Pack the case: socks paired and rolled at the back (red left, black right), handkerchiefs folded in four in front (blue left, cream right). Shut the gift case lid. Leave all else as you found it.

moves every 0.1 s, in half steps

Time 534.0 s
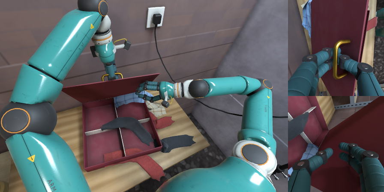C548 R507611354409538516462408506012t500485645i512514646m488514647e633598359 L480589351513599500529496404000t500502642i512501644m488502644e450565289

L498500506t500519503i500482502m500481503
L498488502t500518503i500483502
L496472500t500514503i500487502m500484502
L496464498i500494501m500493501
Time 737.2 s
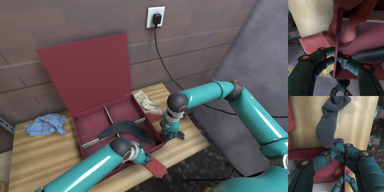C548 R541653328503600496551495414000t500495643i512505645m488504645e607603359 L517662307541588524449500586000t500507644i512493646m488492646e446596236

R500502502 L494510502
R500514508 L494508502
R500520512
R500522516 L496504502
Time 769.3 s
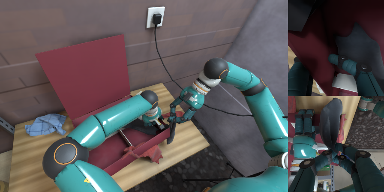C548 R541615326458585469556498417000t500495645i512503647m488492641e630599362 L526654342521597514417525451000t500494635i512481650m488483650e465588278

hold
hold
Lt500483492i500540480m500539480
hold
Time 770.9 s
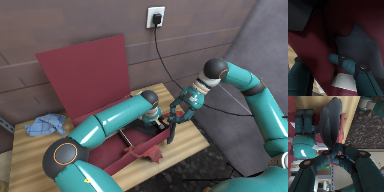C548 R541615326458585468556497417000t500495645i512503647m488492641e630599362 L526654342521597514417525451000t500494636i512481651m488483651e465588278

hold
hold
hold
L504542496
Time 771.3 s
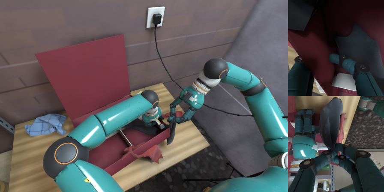C548 R541615326458585468556497417000t500495645i512503647m488492641e630599362 L526654342521597514417525451000t500494637i512481651m488483651e465587278

L504550496
L504548496
hold
hold
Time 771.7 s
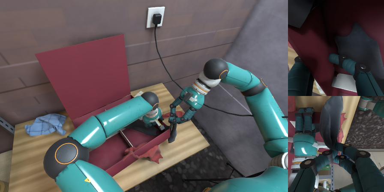C548 R541615326458585468556497417000t500496645i512504647m488493641e630599362 L527655342521597515417526451000t500494637i512481651m488483651e465588279

Rm500486491
hold
hold
hold
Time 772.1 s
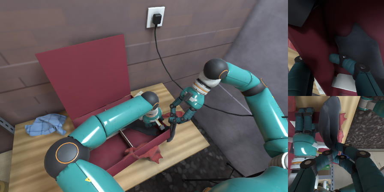C548 R541616326458585468556497417000t500497645i512504648m488493642e630599362 L527655342521597514416525451000t500494637i512481651m488483651e465588279

L500548494
L500556494
L500556494
Ri500471482
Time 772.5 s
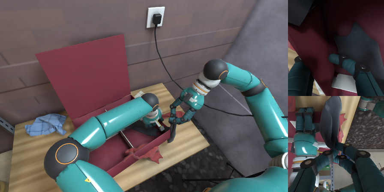C548 R541616325458585468556497417000t500497645i512505648m488493642e630600362 L527657342521597515417526451000t500494636i512481651m488483651e464589279

hold
hold
Rt500530478i500470481
hold
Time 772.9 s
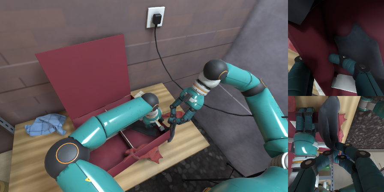C548 R541616326458585469556497417000t500498645i512506649m488493642e630600362 L527657342521597515417525451000t500494636i512480651m488482651e465589279

hold
L500556494
L500564494
Rm500485490 L500564494
R498500502500500500500i500468480 L498502502500500500500
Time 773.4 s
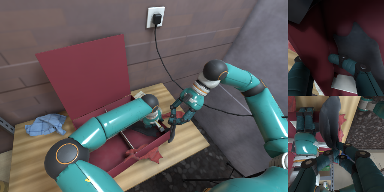C548 R541617325458585469556497417000t500499644i512507650m488494642e630600362 L527658342521597516417526451000t500494636i512480651m488482651e464590279

Rm500484490
hold
Lt500480489i500542479m500541479
hold
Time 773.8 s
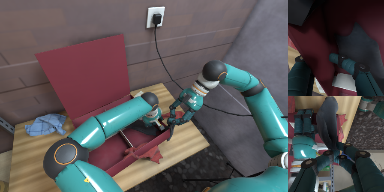C548 R541617326458586469556497417000t500499644i512507650m488494642e630600362 L527656342521596516417526451000t500493638i512481651m488483651e464589278

L502518498
hold
hold
L500528498t500479488i500543478m500542477
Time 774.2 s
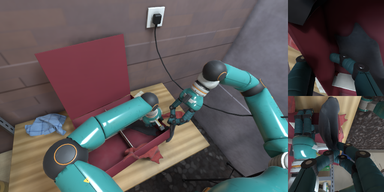C548 R541618326458585469556497417000t500499644i512507650m488494642e630600362 L527655342521596516417526451000t500496639i512482651m488484652e464589278

L500536498
L500534496
hold
L500530498
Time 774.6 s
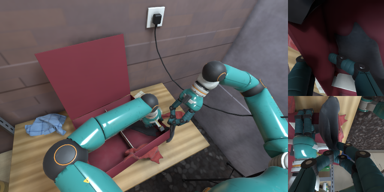C548 R541618326459586469556497417000t500499644i512507650m488494642e630600362 L527657342521596517417527451000t500493638i512481652m488483652e464590278

hold
hold
hold
hold
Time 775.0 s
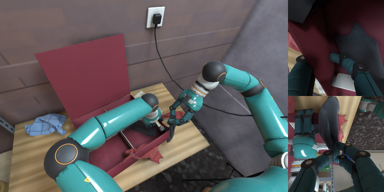C548 R541618326459586469556497417000t500499644i512507650m488494642e630601362 L527657342521596516417526451000t500495639i512481652m488483652e464590279

hold
hold
hold
R500502500 L500526498
R502518500 L500526496
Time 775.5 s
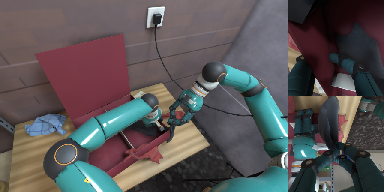C548 R541619325459586469556497417000t500499644i512507650m488494642e630601362 L527657342521596517417526451000t500494639i512481652m488483652e464590278

R506528500
R508534500 L500518498
R506536500
R506538500 Lt500478485i500543477m500542477
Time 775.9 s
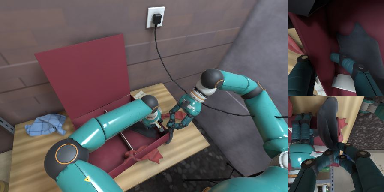C548 R542625325458585469556497417000t500499644i512507650m488494642e633606362 L527659342521596516417526451000t500496640i512482652m488484652e464591279

R510540500 L502512498496504500500
R516540498e522516498 L502516496494504502500
R516540500e526514499 L504518496494504502500
R514540500 L504516498494504502500
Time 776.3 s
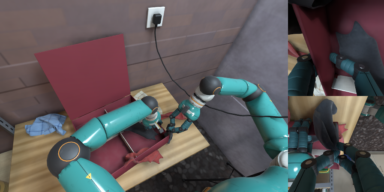C548 R544634325458585469556497417000t500499644i512507649m488494642e637609362 L527662341521597513416524452000t500495640i512482652m488484652e465592280

R512540500 L504518498494504502500
R510538504 L502514498
R510538502 L502514496
R510534500 L500512496t500476483m500540478
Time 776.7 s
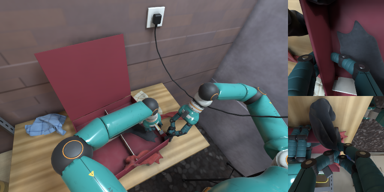C548 R547643326458585469556497417000t500500644i512507649m488494642e641614362 L528666341520597511415523453000t500496641i512483652m488485652e465594281

R506522500 L500508496
L500502498496500500500
hold
L500498500496502502500
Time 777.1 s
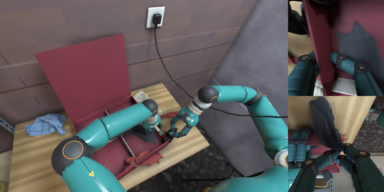C548 R548646326458585469556497417000t500500644i512507649m488493642e642616362 L528667340520597511415523452000t500496641i512483652m488485652e465594281

Lt500476482
hold
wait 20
L500500498500500500500t500487491i500523491m500522491
Lt500501500i500501500m500501500
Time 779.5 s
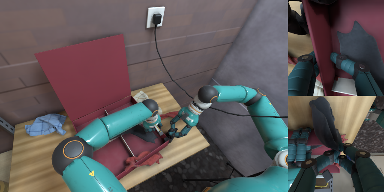C548 R548646326458585469556497417000t500500643i512506649m488493642e642615362 L528667340520597511415523453000t500496641i512483652m488485652e465594281

Lt500501500i500499500m500499500
Lt500502500i500497499m500498499
Lt500502500i500497499m500497499
Lt500509501i500497498m500495498
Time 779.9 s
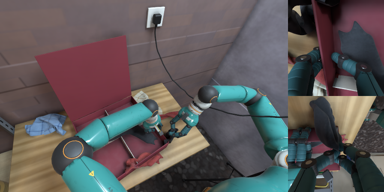C548 R548646326458585469556497417000t500500643i512506649m488493642e642616362 L528667340520597511415523453002t500499642i512479652m488482652e465594281

Lt500516502i500499496m500497496
Lt500513502i500503496m500501496
Lt500508502i500505497m500503497
Lt500504502i500506498m500504499
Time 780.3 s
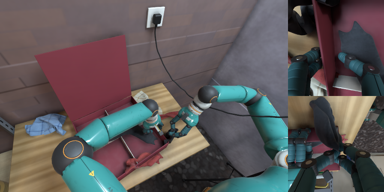C548 R548646326458585469556497417000t500500643i512506649m488493642e642616362 L528667340520597511415522453016t500514644i512480648m488482647e465594281

Lt500509501i500498498m500496499
L498496500
L498478498t500508500i500496498m500494499
L498450498500498500500i500497499m500496500e500470490
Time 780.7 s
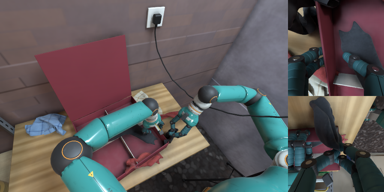C548 R547646326458585469556497417000t500500643i512506649m488493642e642616362 L527664340520597511415522453029t500523645i512477646m488477646e465594281

L498436494500496500500
L496440486502496500500
Rt500527480 L492446482i500500501
L490448480502498500500
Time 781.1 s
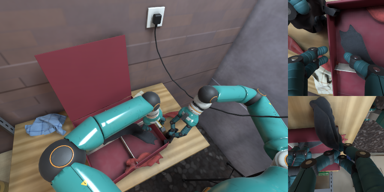C548 R548646326458585469556497417000t500500643i512506649m488493642e642616362 L526651337519597513416523451032t500525645i512475646m488476647e464587277

L492460486502498500500
L496482494502498500500
hold
hold
L500500500
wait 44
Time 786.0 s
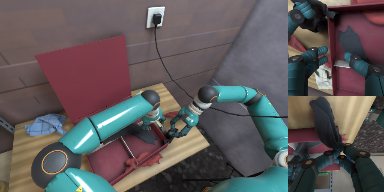C548 R548646326458585469556497417000t500500643i512506649m488492642e642616362 L525647336519597514417524450032t500525645i512476647m488476647e462585274

hold
L500498490504514500500
L500496478508528502500e488496480
L501496472510534502500e487496476
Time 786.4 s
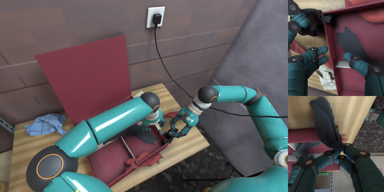C548 R548646326458585469556497417000t500500643i512506649m488492642e642616362 L526647333520597515412525460032t500525645i512476647m488476647e461584272

L501496474512534502500
L501496474512534502500
L501496474510534502500
L503494474510532502500
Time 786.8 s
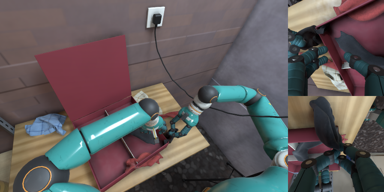C548 R548646326458585469556497417000t500500643i512506649m488492642e642616362 L526646327523596518404525489032t500525645i512476647m488476647e458585267

L503496474510534502500
L503496474510534502500
L501496474510532502500
L501496474510534502500e491498476
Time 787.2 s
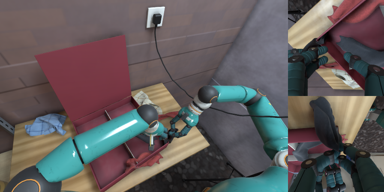C548 R548646326458585469556497417000t500500643i512506649m488492642e642616362 L526645321526595519404523515032t500525645i512476647m488476647e455586262

L501498474510534502500
L500502478510532502500
L500506484510528502500
L500510484510528504500
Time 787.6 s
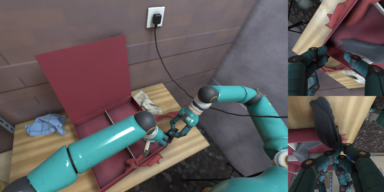C548 R548646326458585469556497417000t500500643i512506649m488492642e642616362 L526645317529594520410519539032t500525645i512476647m488476647e453587257

L498508484510528504500
L500508482512528504500
L500508482512528504500
L500508482510528504500
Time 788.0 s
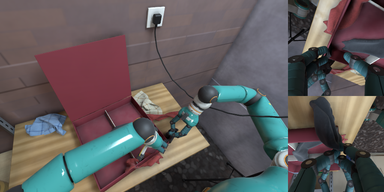C548 R548646326458585469556497417000t500500643i512506649m488492642e642616362 L526647313530593522420512559032t500525645i512476647m488476647e451589253

L500508484510528504500
L500508484512528504500e494500482
L500508482510528504500
L500508482510528504500
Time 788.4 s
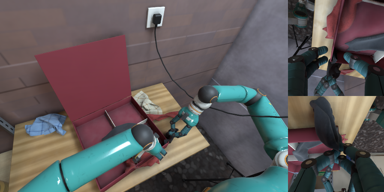C548 R548646326458585469556497417000t500500643i512506649m488492642e642616362 L527649309532592523434504575032t500525645i512476647m488476647e450589250

L500508484510526502500
L500504492506516502500
L500502496502506502500
hold
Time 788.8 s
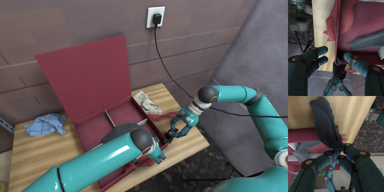C548 R548646326458585469556497417000t500500643i512506649m488492641e642616362 L527650308533592523442500582032t500525645i512476647m488476647e449590248

L500500500
hold
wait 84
R506514520500502502500 L526510519i500501500
R509528538 L547522533t500496499i500503499m500503499
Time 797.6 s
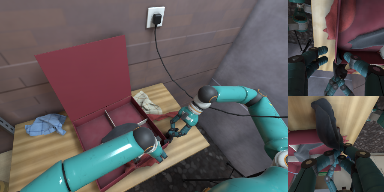C548 R548648328458585469556498417000t500501643i512506649m488492641e643616361 L530651310533592523442500582031t500525645i512476647m488476647e450591251

R505528534500502502500 L539526529t500500501i500501500m500501500
R498520518 L520522514t500496499i500504499m500504499e507506528
R492516508 L510520506t500500501i500501500m500501500e506502516
R494516510e498502500 L510520508t500496499i500503500m500502500
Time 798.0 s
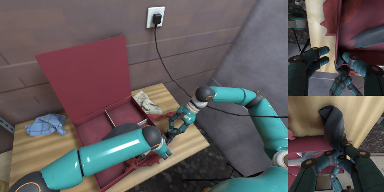C548 R548653332457585469555498417000t500501643i512506649m488492641e645620361 L535656313533592523442500582026t500522645i512479646m488479646e453593260

R494516512 L510522508t500501501i500500501m500500501
R494514512 L510522508t500500501i500499500m500499500
R492516508 L510524506t500501500i500499500m500500501
R492514510 L512520508
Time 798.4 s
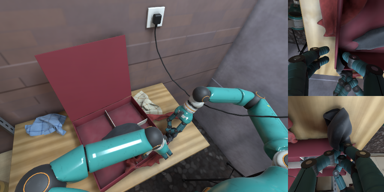C548 R546656335457585469555498417000t500501643i512506649m488492641e644620361 L537661315533592523442500582026t500522646i512479646m488478647e454595264

R496510506 L508512506m500501500
hold
L500500498
hold
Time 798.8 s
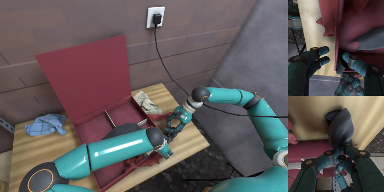C548 R546657335457585469555498417000t500501643i512506649m488492641e644621361 L538662316533592523442500582026t500522645i512479646m488479647e455596266

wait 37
Lt500496500i500505500m500505500
hold
Lt500496500i500505500m500505500
Lt500497499i500502499m500502499
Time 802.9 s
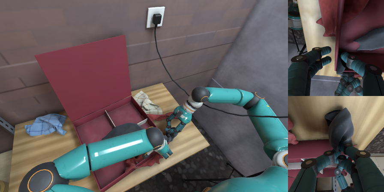C548 R546657335457585469555498417000t500501643i512507649m488492641e644621361 L538662316533592523442500582018t500518645i512483647m488484647e455596266

Lt500489496i500508497m500508497
Lt500498499i500502499m500502499
Lt500492497i500507498m500507498
Lt500504503i500498502m500497502
Lt500498500i500501500m500501500
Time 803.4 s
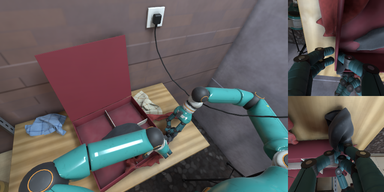C548 R546657335457585469555498417000t500501643i512507649m488492641e644621361 L538662316533592523442500582005t500511643i512489645m488490645e455596266

Lt500487494i500510496m500510496
Lt500474485i500520490m500520490
Lt500476486i500519491m500519491
L500500500t500481489i500514494m500515493
Lt500482491i500513495m500514494
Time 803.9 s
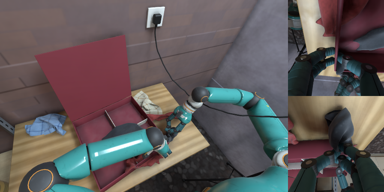C548 R546657335457585469555498417000t500501643i512507649m488492641e644621361 L538662316533592523442500582000t500507642i512492644m488492644e455596266

Lt500477486i500518492m500519491
Lt500476485i500519491m500520490
Lt500475484i500520490m500521489
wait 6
R494504506
R490510514
R486512516
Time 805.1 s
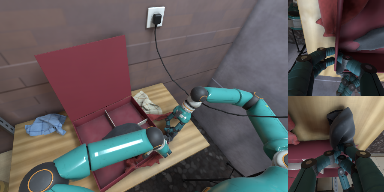C548 R545658337457585469555498417000t500501643i512507649m488492641e643622361 L538662316533592523442500582000t500507643i512492644m488493644e455596266

R486512514
hold
R498502502
hold
hold
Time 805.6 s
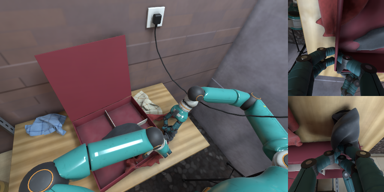C548 R543659339457585469555498417000t500501643i512507649m488492641e641623361 L538662316533592523442500582000t500507643i512492644m488493644e455596266

hold
hold
R492496512
R484494522
R486496516
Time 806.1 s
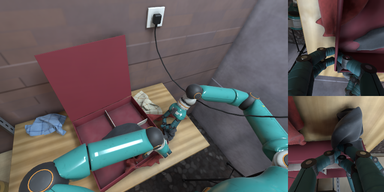C548 R541659341457585469555498417000t500501643i512507649m488492641e640623361 L538662316533592523442500582000t500507643i512492644m488493644e455596266

hold
hold
hold
hold
hold
